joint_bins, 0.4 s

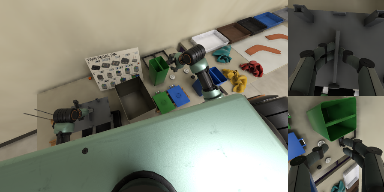R joints 2 33 124 27 -87 18, 520 -330 296, 57 0 -82, 82 0 57, 32, tips 0 -25 146, 12 24 147, -12 24 146. L joints -20 22 123 15 -81 105, 393 313 141, 35 4 -94, 5 -100 -2, 2, tips 0 11 145, 12 -8 146, -12 -8 146. Torso joints 828. Base. Camera 110 -17 807, 40 -11 -91, -27 -96 0

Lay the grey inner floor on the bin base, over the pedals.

128 128 128 128 128 128 64 128 128 128 128 128 128 128 128 128 98 117 145 116 140 119 0 128 128 128 128 128 128 128 128 128 128 128 128 128
